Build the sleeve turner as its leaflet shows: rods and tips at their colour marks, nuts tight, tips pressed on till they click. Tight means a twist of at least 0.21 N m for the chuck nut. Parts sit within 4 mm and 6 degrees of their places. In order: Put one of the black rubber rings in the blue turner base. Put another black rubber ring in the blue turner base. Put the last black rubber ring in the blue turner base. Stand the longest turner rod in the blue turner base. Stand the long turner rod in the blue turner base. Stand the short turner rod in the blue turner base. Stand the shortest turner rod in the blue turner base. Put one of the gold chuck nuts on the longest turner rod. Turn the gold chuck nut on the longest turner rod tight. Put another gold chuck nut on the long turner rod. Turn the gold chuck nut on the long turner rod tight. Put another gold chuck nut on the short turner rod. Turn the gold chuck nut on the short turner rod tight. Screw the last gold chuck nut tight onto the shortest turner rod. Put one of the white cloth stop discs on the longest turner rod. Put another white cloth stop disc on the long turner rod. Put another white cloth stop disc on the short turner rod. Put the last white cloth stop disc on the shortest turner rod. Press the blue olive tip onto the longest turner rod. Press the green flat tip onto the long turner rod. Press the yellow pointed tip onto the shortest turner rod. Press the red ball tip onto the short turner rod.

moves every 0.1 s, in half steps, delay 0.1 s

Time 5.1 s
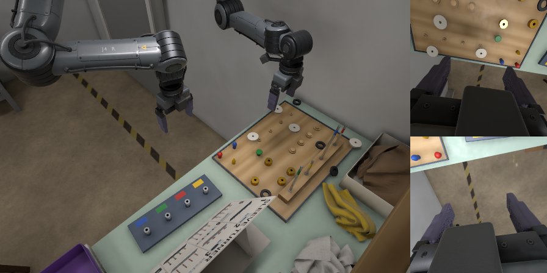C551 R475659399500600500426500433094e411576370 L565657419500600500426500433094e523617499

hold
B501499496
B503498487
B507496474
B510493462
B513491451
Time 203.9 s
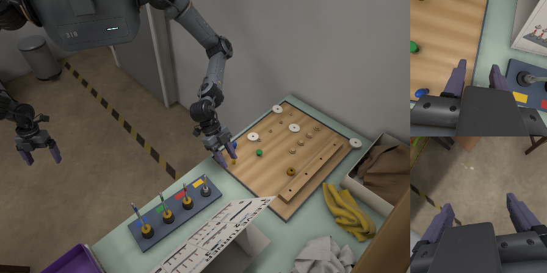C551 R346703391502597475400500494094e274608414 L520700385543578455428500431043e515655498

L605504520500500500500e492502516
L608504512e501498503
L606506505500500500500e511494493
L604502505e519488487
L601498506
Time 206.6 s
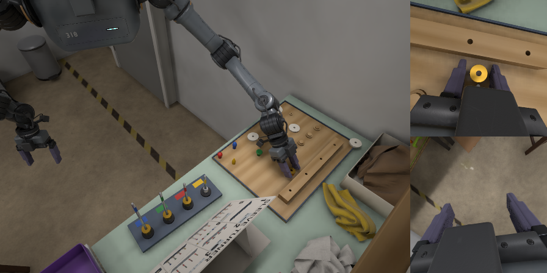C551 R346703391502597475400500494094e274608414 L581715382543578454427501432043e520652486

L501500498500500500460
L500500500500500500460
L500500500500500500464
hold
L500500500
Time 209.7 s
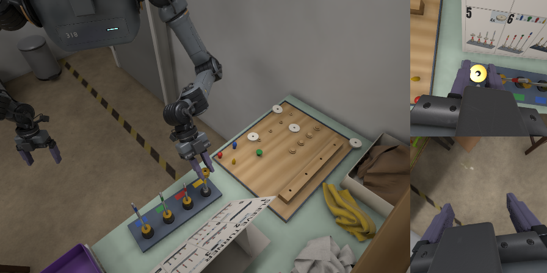C551 R346703391502597475400500494094e274608414 L499682362538578450420500440030e503662472

L500500500
hold
hold
L498502499
L498508499
L499518497
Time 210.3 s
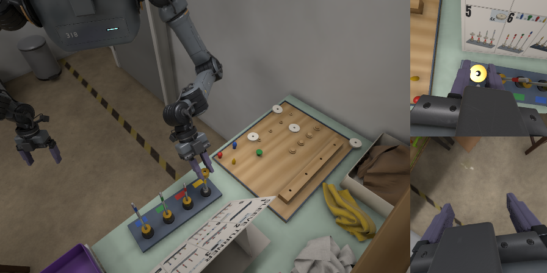C551 R345703391502597475400500494094e274608414 L499682362538578450420500440030e503662472

L501526498
L502524501
L501518503
hold
L500502500
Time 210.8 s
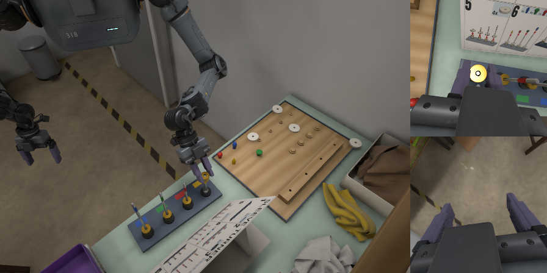C551 R346703391502597475400500494094e274608414 L499688362538578450420500440030e507660473

hold
hold
L500510500
L500524500e520484496
L500544500
L500558500
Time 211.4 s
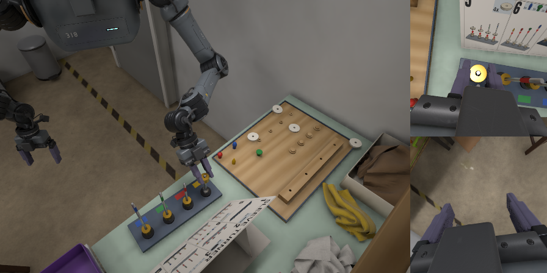C551 R345703391502597475400500494094e274608414 L499691362538578450420500440030e510658472

L499560502
L502550501
L500538500
L500524500
L500512500
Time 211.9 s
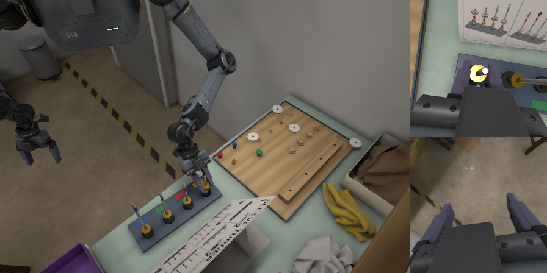C551 R345703391502597475400500494094e274608414 L499704362538578450420500440030e516653471

hold
hold
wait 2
L500502500
L500506500500500500514
hold
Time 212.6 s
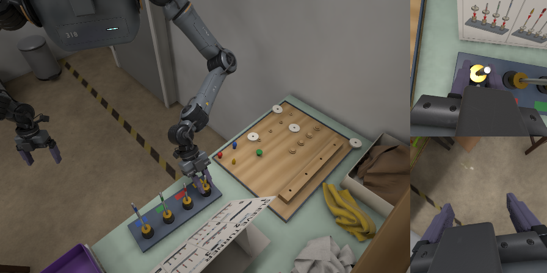C551 R345703391502597475400500494094e274608414 L499706362538578450420500440030e516652471

L500502500
L496506505
L492514512500500500506
L488518517500500500494
L487514513
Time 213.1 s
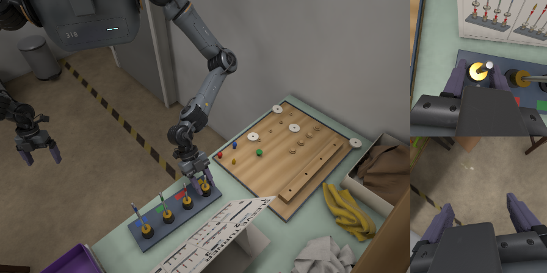C551 R346703391502597475400500494094e274608414 L498709363538578450420500440044e517652471

L489508503
L492502491
L506502475
L520502460
L523500474
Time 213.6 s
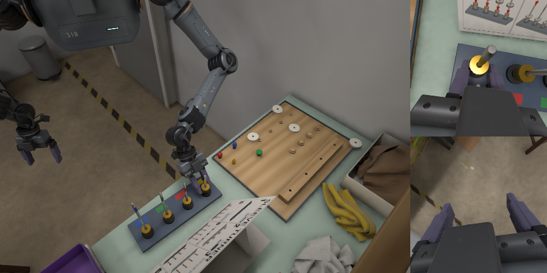C551 R346703392502597475400500494094e274608414 L498711363539578450420501439032e516652470

L517498499
L500500525
L480502540
L477502526
L483502501e496500486
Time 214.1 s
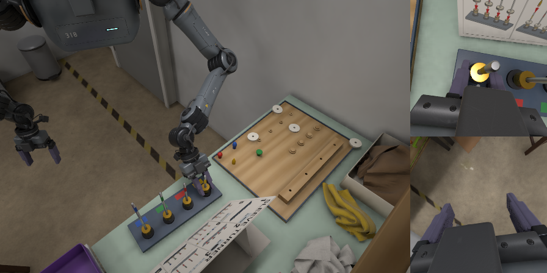C551 R345703391502597475400500494094e274608414 L499711362538578449420499440032e517652472

L502502473e491502476
L523500461e490502478
L525498477e498500493
L518498504e507496511
L497498528e510496522
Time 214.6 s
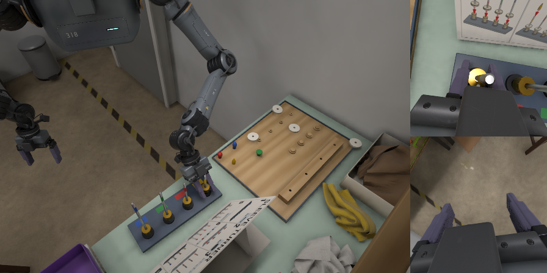C551 R346703391502597475400500494094e274608414 L500711360538578450420500440032e516652468

L480500540e510496522
L477502524e503500505
L482502496e492504487
L501500471e486506479
L522498459e488504479
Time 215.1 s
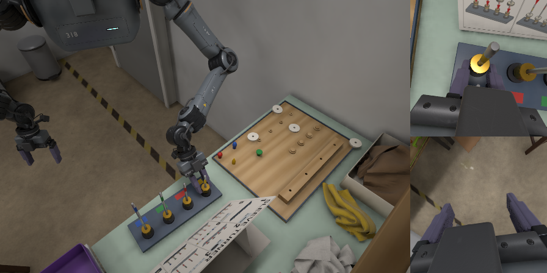C551 R346703392502597475400500494094e274608414 L497711364538578450420500440033e517652470

L523498474e498500493
L516496501e509496511
L498498527e512496521
L480500540e511496523
L475502525e502500507
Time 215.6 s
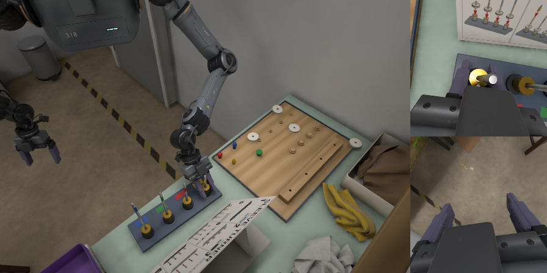C551 R345703391502597475400500494094e274608414 L500711360538578449420500440033e517652470

L483502501e493504489
L502500473e488504479
L520498458e489502477
L523498474e496500492
L516498501e507498511
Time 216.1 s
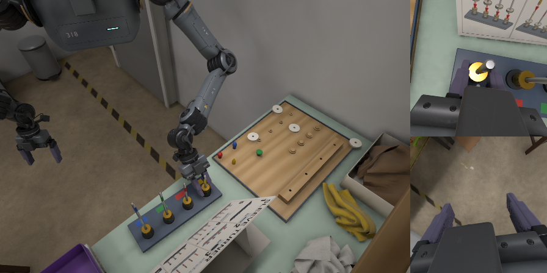C551 R346703392502597475400500494094e274608414 L499711361539578450420501439033e516652468

L498498527e512496521
L482500541e511496523
L477502526e502500507
L483502501e493504489
L501502473e488504479
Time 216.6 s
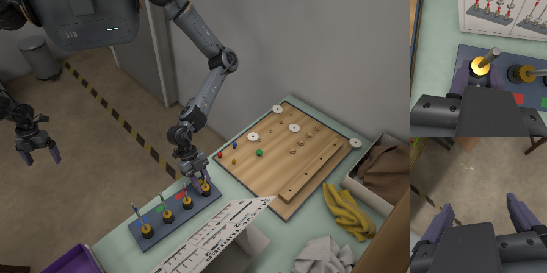C551 R345703391502597475400500494094e274608414 L497711365538578450420500440032e517652471

L522498459e489502477
L524498472e496500492
L517498499e507498511
L499500527e512496521
L484502541e513496525
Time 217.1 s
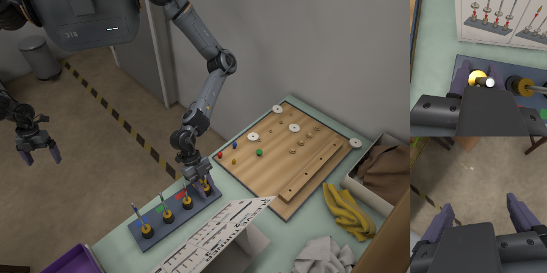C551 R345703391502597475400500494094e274608414 L501711360538578450420500440032e516652469

L487502534e509496518
Le504498508
hold
hold
L496502499
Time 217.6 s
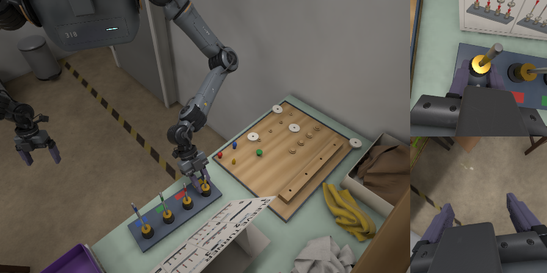C551 R345703391502597475400500494094e274608414 L497711365537578449420499440033e518651472

L489502488
L501500471
L520498460
L523496474
L519496500
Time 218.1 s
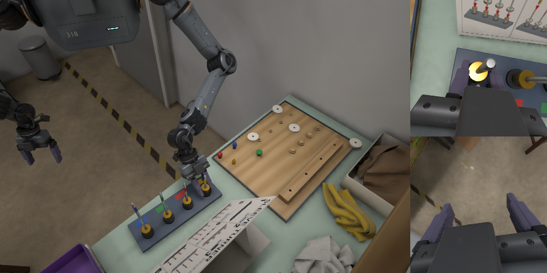C551 R346703392502597475400500494094e274608414 L498711362538578450420501440033e515652469

L499500529
L480502542
L477502526
L484502499
L502500473e491502476
